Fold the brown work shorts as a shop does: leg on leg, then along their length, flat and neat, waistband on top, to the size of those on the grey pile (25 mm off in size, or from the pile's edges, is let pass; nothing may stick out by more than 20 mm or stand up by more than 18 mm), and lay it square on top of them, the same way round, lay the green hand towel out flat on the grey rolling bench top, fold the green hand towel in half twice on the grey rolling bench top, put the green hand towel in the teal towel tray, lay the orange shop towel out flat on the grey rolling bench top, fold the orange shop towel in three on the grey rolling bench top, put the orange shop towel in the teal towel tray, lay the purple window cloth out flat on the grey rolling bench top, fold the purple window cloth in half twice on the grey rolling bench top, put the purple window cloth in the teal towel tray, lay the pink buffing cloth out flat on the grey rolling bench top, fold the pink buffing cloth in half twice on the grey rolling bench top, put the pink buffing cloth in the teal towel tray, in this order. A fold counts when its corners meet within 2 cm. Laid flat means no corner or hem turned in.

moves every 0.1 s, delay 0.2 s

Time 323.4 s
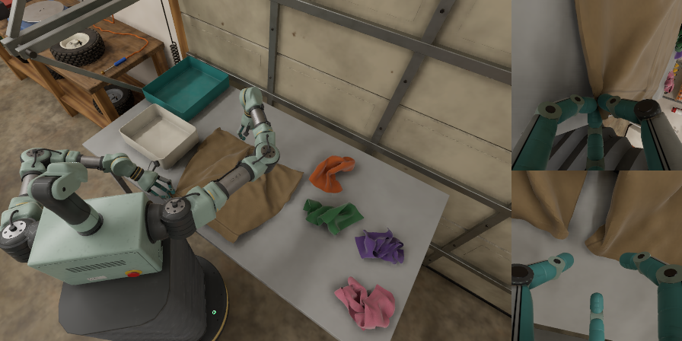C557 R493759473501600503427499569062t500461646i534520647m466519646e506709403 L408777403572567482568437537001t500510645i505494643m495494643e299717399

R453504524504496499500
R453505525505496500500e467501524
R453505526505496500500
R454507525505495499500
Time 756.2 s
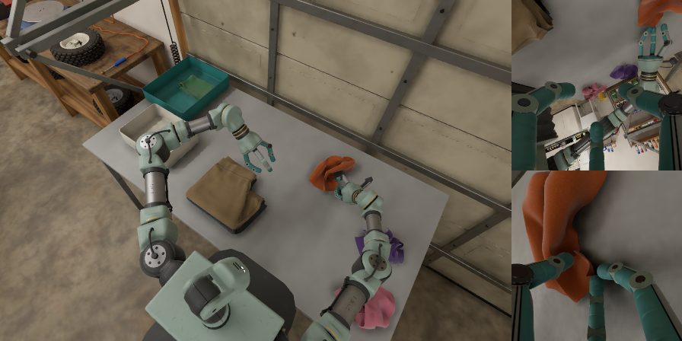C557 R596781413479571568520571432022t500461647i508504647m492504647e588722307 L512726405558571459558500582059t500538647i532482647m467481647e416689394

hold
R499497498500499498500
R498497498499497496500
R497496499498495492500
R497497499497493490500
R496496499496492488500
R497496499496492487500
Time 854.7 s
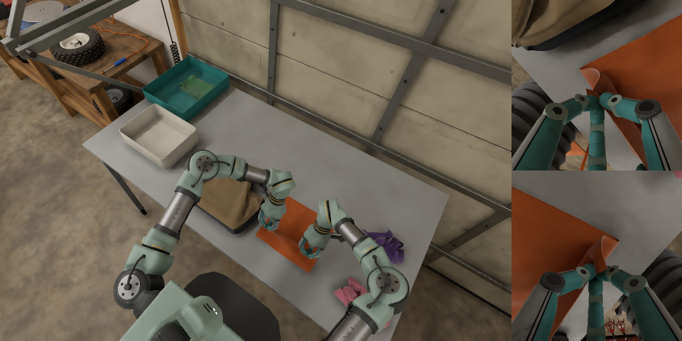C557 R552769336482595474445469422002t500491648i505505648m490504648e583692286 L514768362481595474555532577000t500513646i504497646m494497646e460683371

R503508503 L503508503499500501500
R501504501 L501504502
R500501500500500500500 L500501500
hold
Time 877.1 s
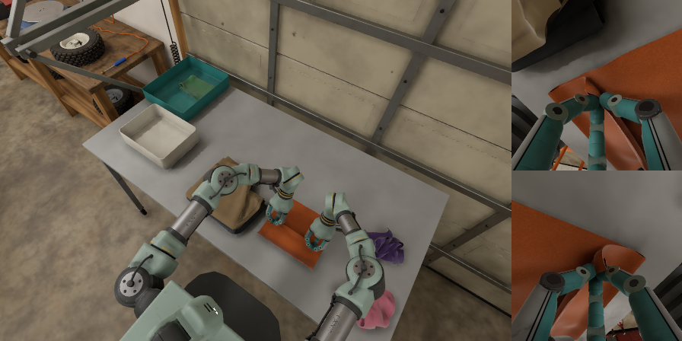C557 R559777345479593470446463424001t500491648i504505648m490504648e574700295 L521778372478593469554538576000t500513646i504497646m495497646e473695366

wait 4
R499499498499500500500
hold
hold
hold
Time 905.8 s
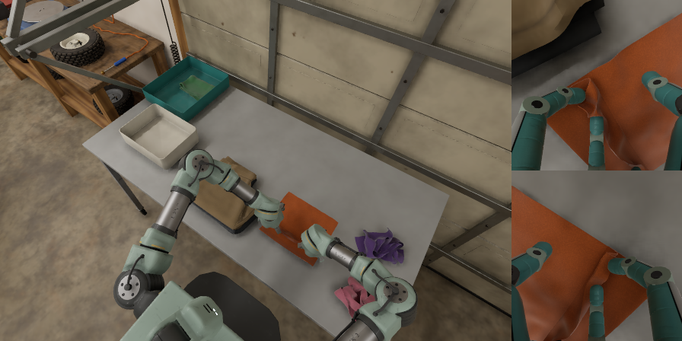C557 R559780344514597521444525421060t500435647i521512646m479512646e588694280 L520780371515597521556475579060t500566646i521488646m479488646e455683373

R494492491495501503500 L494494490495500503500
R494489491494501504500 L494491492494500504500
R495485494494500504500 L495487494494500505500
R496483495494500504500 L496485495494500504500
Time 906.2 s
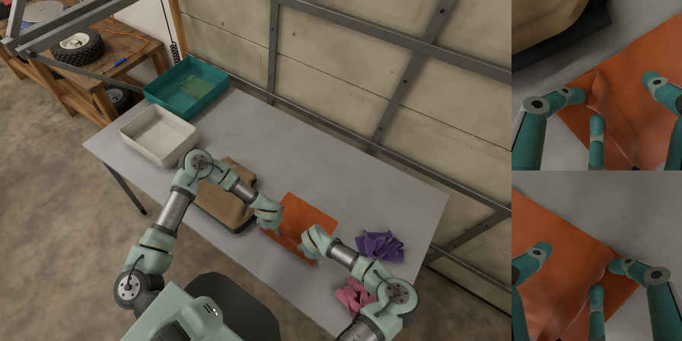C557 R557779341512598517443520420060t500435647i521512646m479512646e589693279 L518779368512598517556480580060t500566646i521488646m479488646e454682373

R497484496495500504500 L497485497495500504500
R497486496496500503500 L498485498496500503500
R498488498497500502500 L499488499497500502500
R499491499498500501500 L499490499498500501500
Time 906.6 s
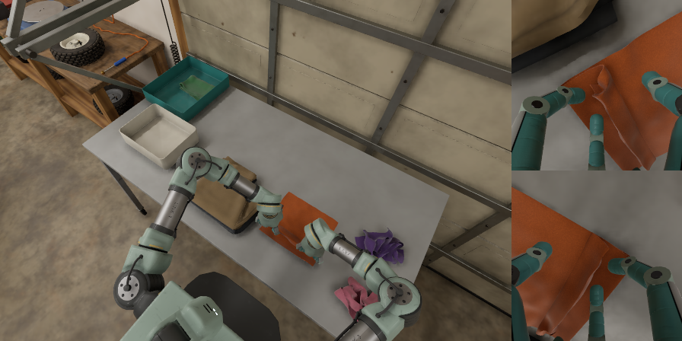C557 R556773339506599509442511419060t500435647i521512646m479512646e589689279 L517773367506599509557489581060t500566646i521488646m479488646e454679373

R499494500
L499497499
hold
hold
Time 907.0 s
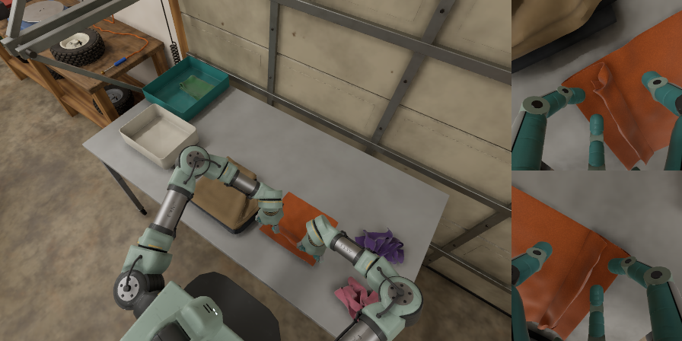C557 R555771339505600507442509419060t500435647i521512646m479512646e588688279 L517771366505600507558491581060t500566646i521488646m479488646e453678372

R499501498 L499501498
R499504498501500499500 L498504497501500499500
R498508497502500498500 L497508496502500498500
R497511497504500498500 L496511496504500497500e503504500
R496513496505500497500 L497514496505500497500
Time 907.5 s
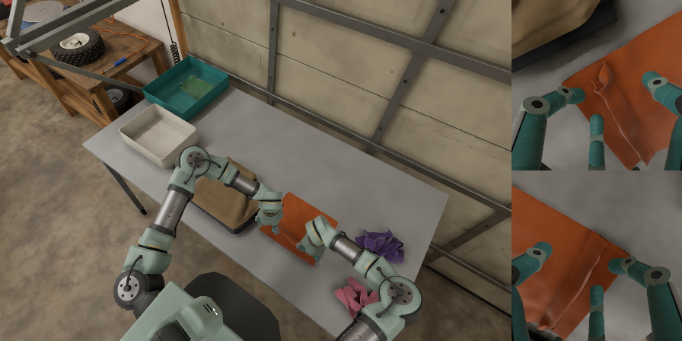C557 R555772339506599508442510419060t500435647i521512646m479512646e588689279 L517773366506599508557490581060t500566646i521488646m479488646e453679373

R497514496507499496500 L497515496506500496500
R498513497507499495500 L499514497506500496500
R499510499506500496500 L500511499506500495500
R500506501505500496500 L501507501505500496500
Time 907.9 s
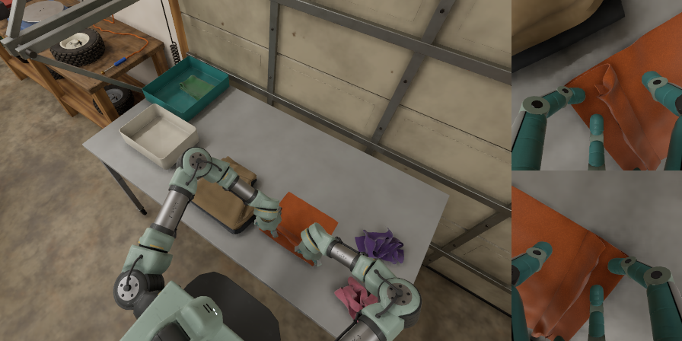C557 R555778338511598516444519420060t500435647i521512646m479512646e589692279 L516778365510598515557482580060t500566646i521488646m479488646e454680373

R501504503504500497500 L501504502504500496500
R502502503503500498500 L502501503503500498500
R502500503502500499500 L503499503502500499500
R503498503501500499500 L503499504502500499500
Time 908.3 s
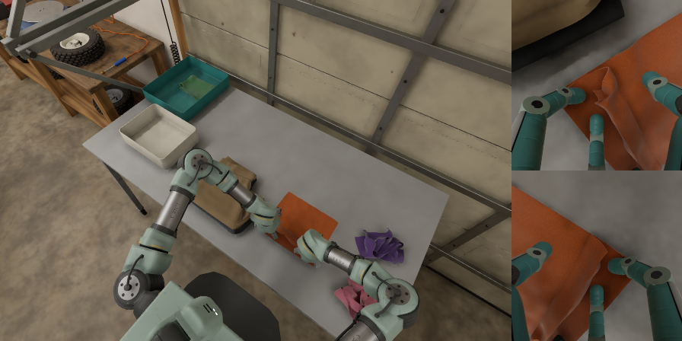C557 R555780339514597521444525421060t500435647i521512646m479512646e589694279 L517780366515597520556475579060t500566646i521488646m479488646e454682373

R503498504501500499500 L503499504
R502497504 L502498504
R502497504 L502497504
R501496503 L501495503
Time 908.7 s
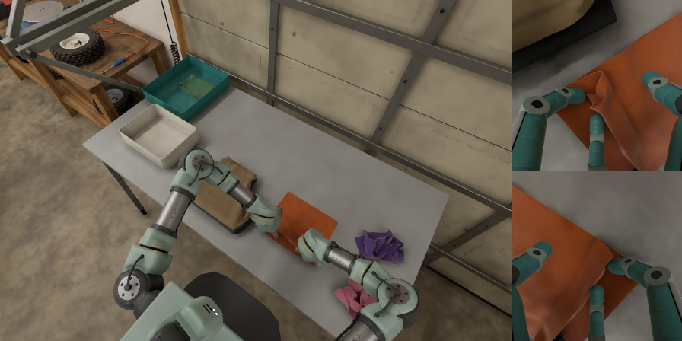C557 R556780341515596522445527421060t500435647i521512646m479512646e589694279 L518781368515596522556473579060t500566646i521488646m479488646e455682373

R501496502 L501494503
R501495501 L501494502
R501495501 L502495501
R502494502 L502495501
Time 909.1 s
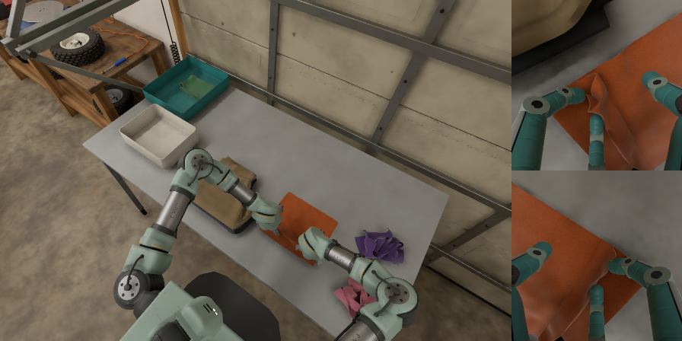C557 R557779342515596522445527421060t500435647i521512646m479512646e589693279 L519779369516596522556473579060t500566646i521488646m479488646e454681373

R502495502 L502495501
R503495503 L502495502
R503495503499500500500 L503495502499500501500
R503495504 L503495504
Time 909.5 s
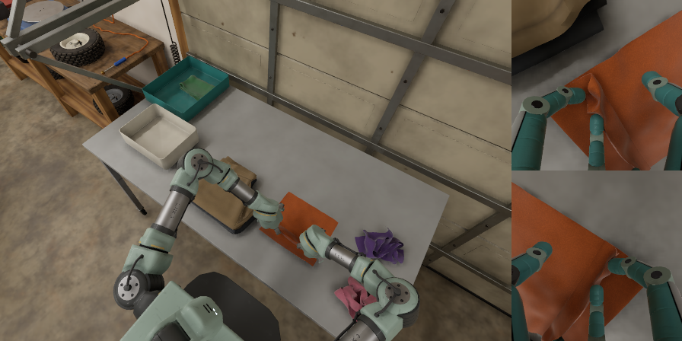C557 R558777343515596522445527421060t500435647i521512646m479512646e589692279 L520778370516596522556473579060t500566646i521488646m479488646e455681373

R503496504499500501500 L503496504
R503497504 L502497504499500500500
R503497504499500501500 L503497504
R502497504 L503497505499500501500
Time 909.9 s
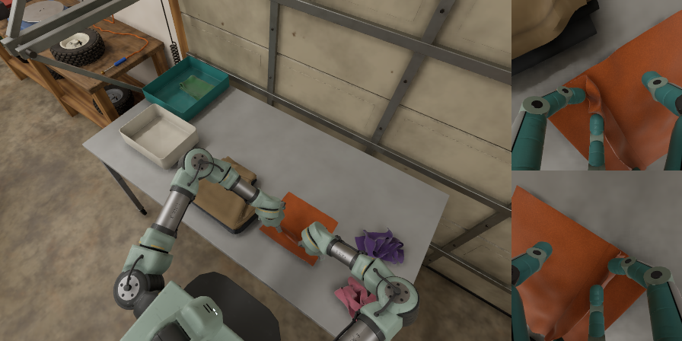C557 R559776345514597521444525421060t500435647i521512646m479512646e588692280 L521777372515597521556475579060t500566646i521488646m479488646e455680372

R502497505499500501500 L503498505499500501500
R503498505 L502499505
R503499505499500501500 L502499505499500501500
R504499505499500501500 L503500505499500501500
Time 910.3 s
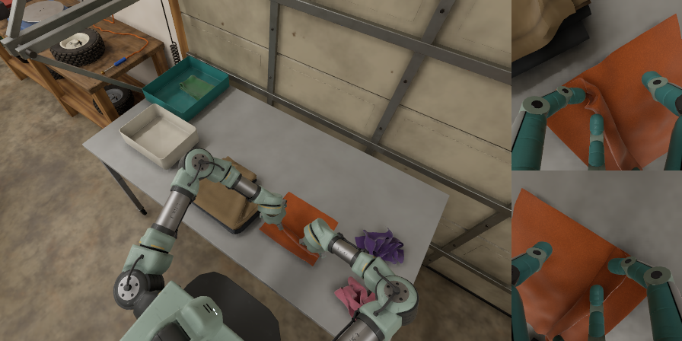C557 R560776347513597519444524421060t500435647i521512646m479512646e588692280 L522776374514597519556476579060t500566646i521488646m479488646e455681372

R504499505499500501500 L504500504499500501500
R504500505499500501500 L504501505499500501500
R504501506 L504500505499500501500
R504501506499500501500 L504500506499500501500
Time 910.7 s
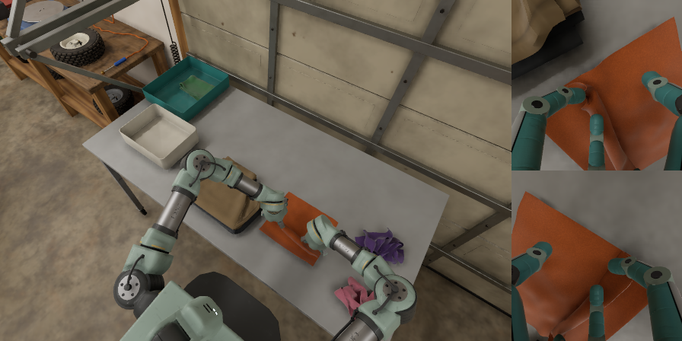C557 R562776349512598518444522420060t500435647i521512646m479512646e587692281 L524777376512598518556478580060t500566646i521488646m479488646e457682372

R504500505498500501500 L503499505499500501500
R504500505 L503499505498500501500
R504500505498500501500 L503499505
R503500505 L503500505
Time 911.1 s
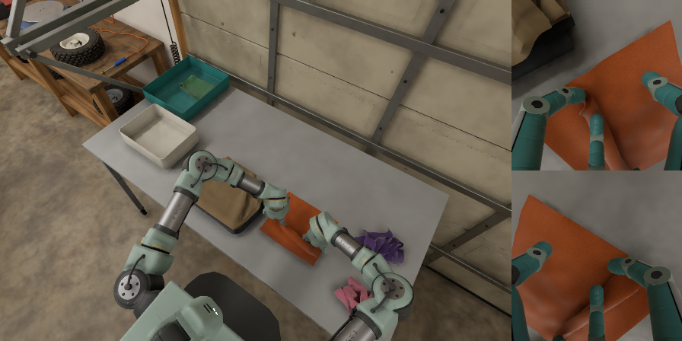C557 R563777351511598516444520420060t500435647i521512646m479512646e586693282 L525777378511598516557480580060t500566646i521488646m479488646e458683372

R503500504499500501500 L503501504499500501500
R502500503 L502501503
R501500502 L502500502
hold
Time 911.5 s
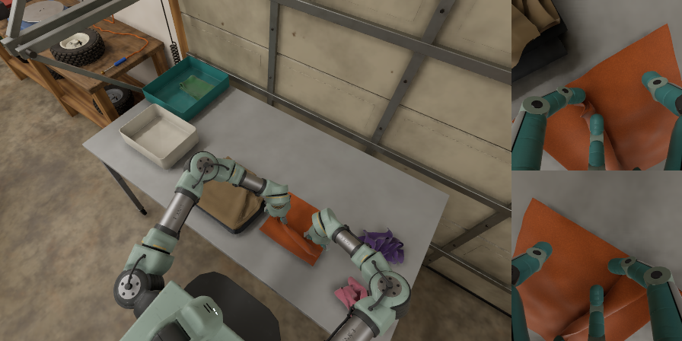C557 R565777353510598514443517419060t500435647i521512646m479512646e585694284 L527778380510598514557483580060t500566646i521488646m479488646e459685372

R500499499 L500499500
hold
hold
hold
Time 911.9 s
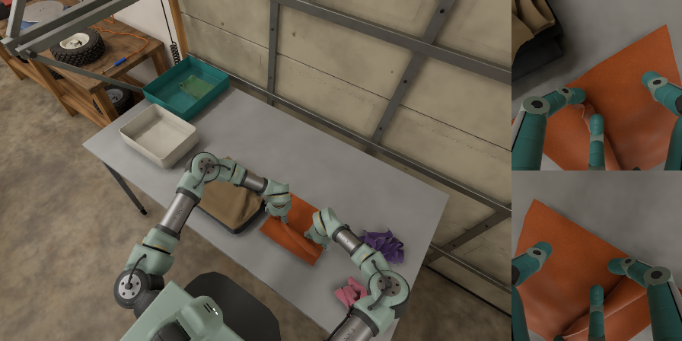C557 R565777354510598515443517419060t500435647i521512646m479512646e585694284 L527778381510598514557483580060t500566646i521488646m479488646e459685372

R499496499499500500500t500511500i507504500m493504500
R499493498t500518500
R498489497498500501500t500517499i506504500
R496488494t500512499
R495488490498501502500t500512500
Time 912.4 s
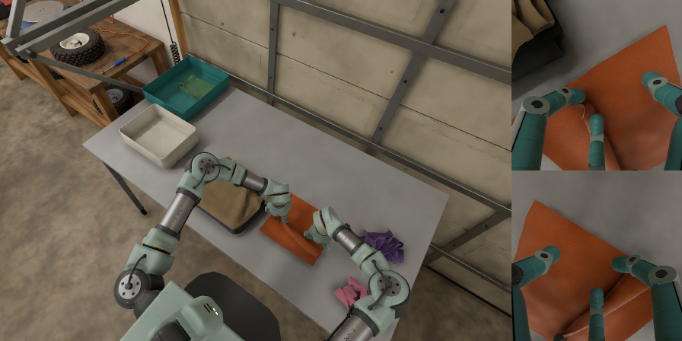C557 R565776353509599513443516419059t500450647i527515646m473515646e585693284 L527778381510598514557483580060t500566646i521488646m479488646e459685372

R492491485498501502500t500512500
R491494481497500502500t500511500
R488497479t500501500i496497499m504498499
R488499478498500501500t500502500i500500501m500500501e504496494
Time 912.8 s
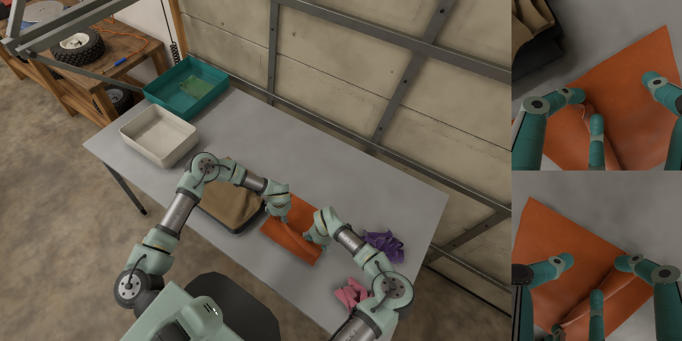C557 R563773349507599511443513419051t500464646i528516646m472516646e586691282 L527778381510598514557483580060t500566646i521488646m479488646e459685372

R487500479498500501500t500502500i497499500m502499500
R490503483t500507498i494497498m506497498
R493506488t500501500i500500499m501500500
R496510493t500500501i503501500m497502500
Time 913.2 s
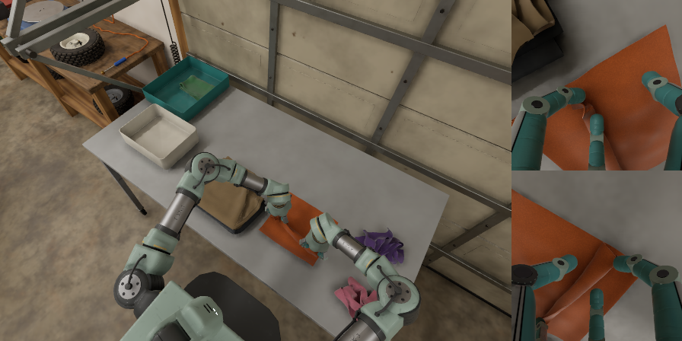C557 R559773342506599508443510419045t500467646i525515646m474515646e588689279 L527778381510598514557483580060t500566646i521488646m479488646e459685372

R497511496t500499501
R498511498
R498510499
R499507500
